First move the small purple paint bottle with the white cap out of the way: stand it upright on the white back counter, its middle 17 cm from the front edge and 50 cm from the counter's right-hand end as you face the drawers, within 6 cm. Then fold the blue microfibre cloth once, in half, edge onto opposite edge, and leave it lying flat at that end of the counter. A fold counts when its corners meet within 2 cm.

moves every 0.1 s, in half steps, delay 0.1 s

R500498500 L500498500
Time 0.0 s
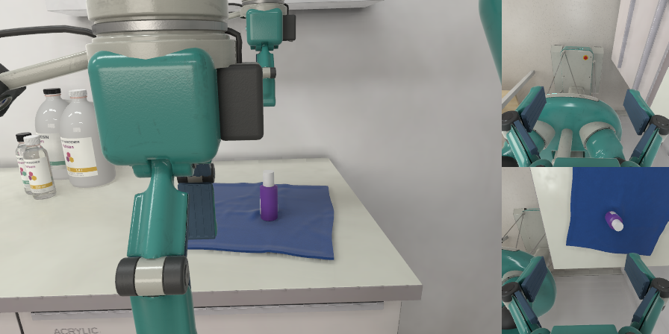C518 R503524392500600500498500600096e567473362 L488537295500600500498500600096e540478245

R503504502500504503500
R505514506503512507496
R509524511505520511500 L503496500
R512534514505526514500
R513538517505528516500
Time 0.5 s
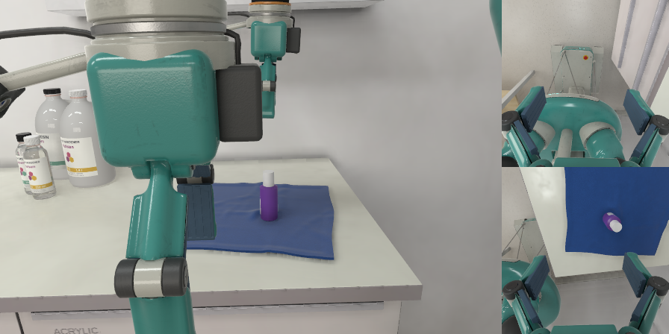C518 R504530395493600503512498599092e573472361 L488537295500600500498500600096e540478245

R510538517505528516496
R510536517507528515500
R510538520508530516497
R510538520507530517500
R512536518505528516500
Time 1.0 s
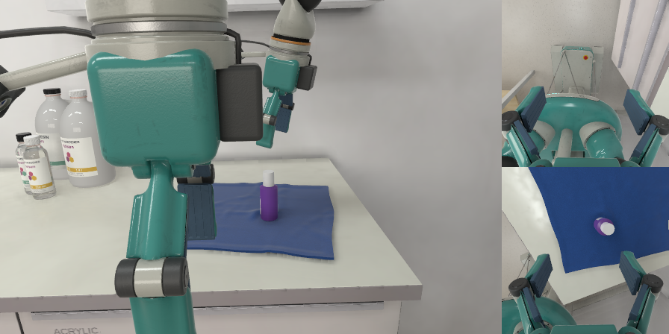C518 R507542400480597513540496592086e580470358 L488537295500600500498500600096e540478245

R512536518507528515500
R511540515507530515496
R511538515507528515500
R511534515507526515500
R511528513505522514500
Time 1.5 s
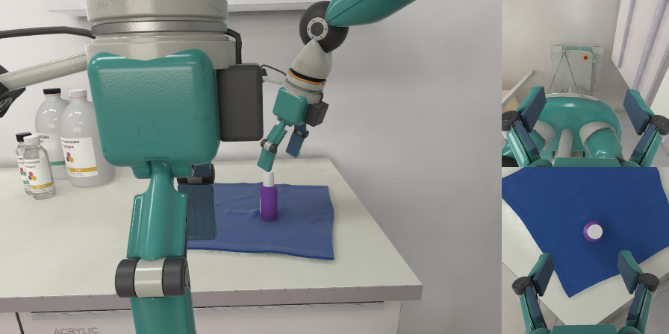C518 R509552404472593524561498579082e582470356 L488537295500600500498500600096e540478245

R509520509503516510500
R505510504502508504500
R502502501502504501503
R500498500500500500503
R500496500500500500503
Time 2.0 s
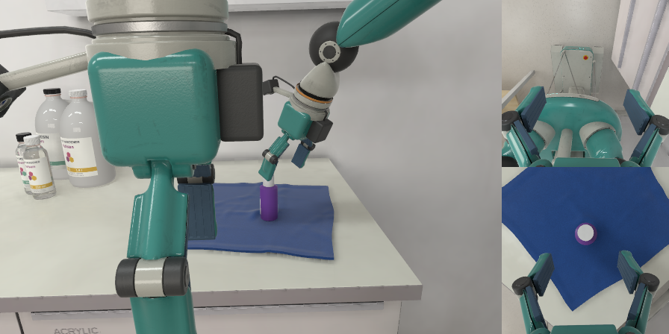C518 R510557406469591529569500572085e583470356 L488537295500600500498500600096e540478245

R502496501500500500496
hold
hold
hold
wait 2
R500494500
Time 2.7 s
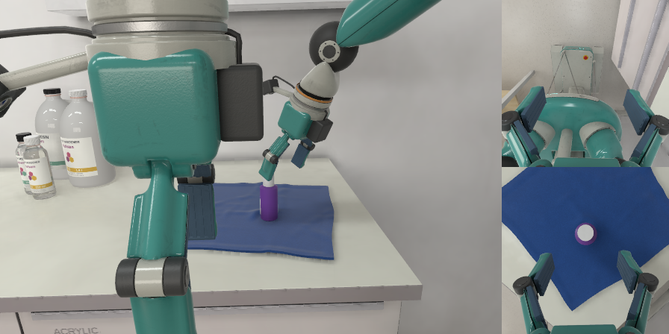C518 R511557406469591529569500572081e583470356 L488537295500600500498500600096e540478245

hold
hold
R500500500500500500495
R493518507
R485540514500500500487
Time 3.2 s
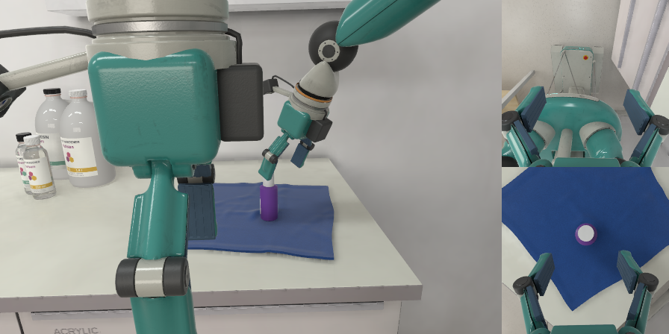C518 R510558406469591529569500572076e581470357 L488537295500600500498500600096e540478245

R476560520
R473568520501500498487
R477560518
R485544514502500501462
R493522507
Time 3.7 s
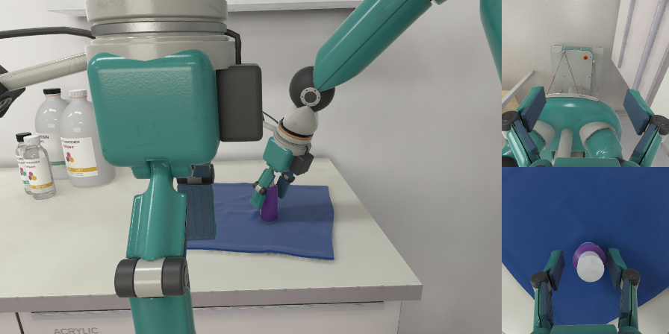C518 R504574411470591529569499572055e570474366 L488537295500600500498500600096e540478245

R498506503
hold
R502498501
R502500501
R499496502
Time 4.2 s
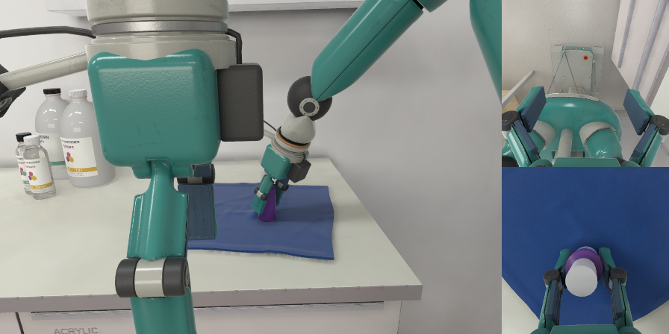C518 R503576412470591530569500572035e568476368 L488537295500600500498500600096e540478245

R499476502
R494458501
R482450497
R471456492
R478474496
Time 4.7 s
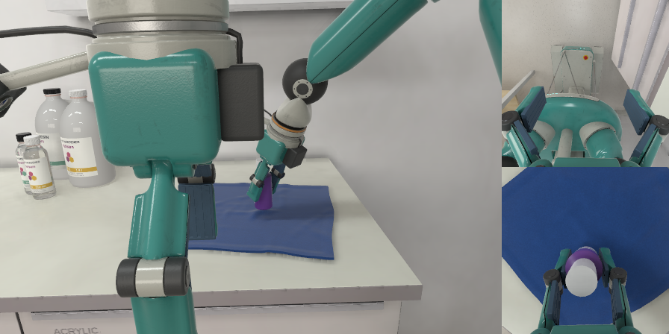C518 R500568411470591530569499572035e569474366 L488537295500600500498500600096e540478245

R493490500
hold
hold
R474496496
R443498491
